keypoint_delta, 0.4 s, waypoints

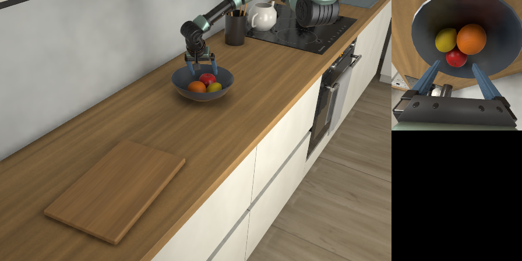R 35 740 1492, 20 85 49, -98 12 18, 80. Camera 845, 0 56 83, 100 0 0

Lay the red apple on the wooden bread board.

R517569543
